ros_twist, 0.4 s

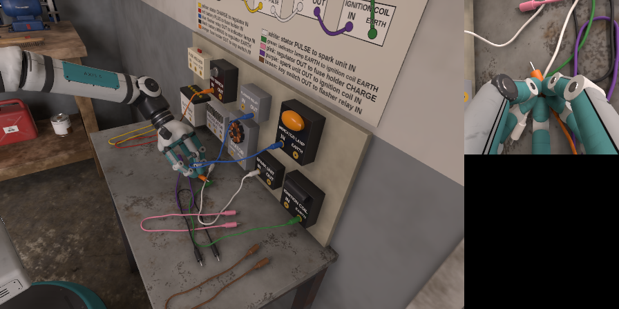R 599 -226 43, 10 -73 -68, 1 68 -73, 8, tips 0 -12 147, 11 -4 147, 8 9 147, -8 9 147, -12 -4 147. Base. Camera 216 -711 553, 59 55 -59, 71 -70 5

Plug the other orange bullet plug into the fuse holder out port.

twist: {linear: {x: -0.001, y: 0.004, z: -0.012}, angular: {x: 0.00, y: 0.00, z: 0.00}}
gripper: {position: 0.000}
thumb: {thumb_x: 0.000, thumb_y: 0.000, thumb_z: 0.000}
index: {index_x: 0.000, index_y: 0.000, index_z: 0.000}
middle: {middle_x: -0.003, middle_y: 0.000, middle_z: 0.000}
ring: {ring_x: 0.000, ring_y: 0.000, ring_z: 0.000}
little: {little_x: 0.000, little_y: 0.000, little_z: 0.000}
cmd_vel: {linear: {x: 0.000, y: 0.000}, angular: {z: 0.000}}
